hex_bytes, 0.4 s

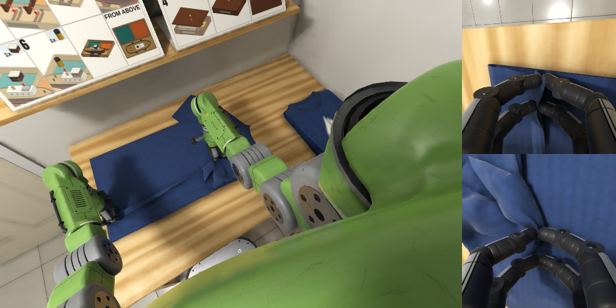R -53 830 426, 14 95 -27, -44 31 85, 0, tips 18 -9 145, 18 7 144, -18 5 144, -18 -6 144. L -450 837 170, 14 95 -27, -44 31 85, 0, tips 18 10 145, 18 -4 142, -18 -9 145, -18 7 144. Base. Camera 1661, 0 89 46, 100 0 0

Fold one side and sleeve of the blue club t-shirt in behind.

7FD80C7DD800800800C4880072883680090D85180091484B8006EE8537FE8097D4800800800C1580C8D783A8006E284D8006E6859800919857800800800
